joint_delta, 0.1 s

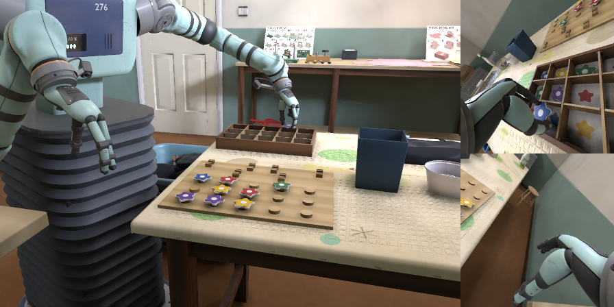R joints 23 16 -7 140 68 -148 82, 419 -196 171, 0 0 -100, 100 0 0, 81, tips 13 -10 103, 18 89 104, 3 89 105. L joints -32 72 17 95 115 -43 -31, 321 562 57, -1 -1 -100, -96 26 1, 21, tips 12 -16 104, 13 -62 105, 6 -37 53. Torso joints 196. Base. Camera 936 -476 364, -61 73 -32, 77 64 0

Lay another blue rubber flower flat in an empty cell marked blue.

L506493496490516491498486t500492499i500507499m500500500 B500500500
